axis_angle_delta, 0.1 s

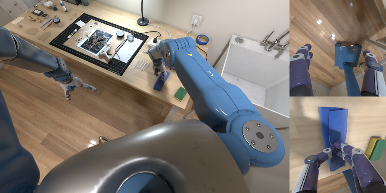R 586 -307 800, -23 -23 -95, -67 -67 32, 0, tips 0 -11 144, 12 -1 146, -12 2 146. L 546 225 950, 0 0 -100, 0 -100 0, 126, tips 0 75 145, 12 -74 147, -12 -74 147. Camera 139 -19 1584, 39 -14 -91, -31 -95 1

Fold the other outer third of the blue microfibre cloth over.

right position: -0.1 0.0 0.0; rotation: 0.67 0.73 0.13 0.3; gripper: 0.0; thumb: 0.0 0.7 -0.3; index: 0.0 -0.7 -0.3; middle: 0.0 -0.6 -0.3
left position: 0.0 0.0 0.0; rotation: 0.06 -1.00 -0.02 0.1
